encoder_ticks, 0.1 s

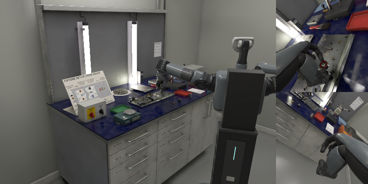R joints 68 82 -59 127 95 -52 4, 519 -122 174, 0 0 -100, 54 84 0, 10, tips 17 28 108, 26 65 109, 6 44 75, -13 40 67. L joints 32 109 -60 102 77 -30 48, 523 582 65, 0 -6 -100, -92 -40 3, 11, tips 17 -26 108, 25 -63 109, 6 -45 63, -14 -43 56. Torso joints 635. Base. Camera -1460 244 733, 91 26 -32, 27 -96 0
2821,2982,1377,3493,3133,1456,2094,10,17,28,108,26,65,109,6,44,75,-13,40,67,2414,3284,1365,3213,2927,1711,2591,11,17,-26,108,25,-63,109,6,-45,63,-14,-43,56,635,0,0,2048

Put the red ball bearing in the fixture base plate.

2820,2982,1377,3493,3134,1456,2093,10,17,28,108,25,65,109,6,44,75,-13,40,66,2455,3156,1389,3084,2905,1637,2563,0,19,-37,103,24,-51,103,6,-45,64,-13,-43,56,635,0,0,2048
